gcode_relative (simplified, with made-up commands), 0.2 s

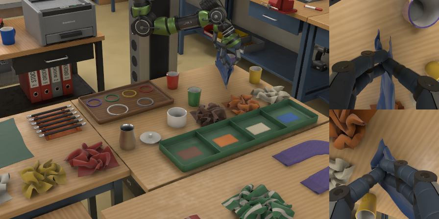R 421 91 152, 5 0 -100, -86 -50 -4, 0, tips 0 -7 145, 12 4 146, -12 5 147. L 235 183 152, 1 0 -100, 48 88 0, 0, tips 0 7 145, 12 -3 146, -12 -4 147. Base. Camera 1860 -1159 1003, -73 46 -50, 52 85 1

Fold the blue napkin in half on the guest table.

T1 G91 G1 X-7.9 Y-15.5 Z0.1 A0.0 B0.4 C-0.7 S0.0
T2 G91 G1 X2.7 Y2.7 Z0.4 A0.2 B0.2 C-5.3 S0.5
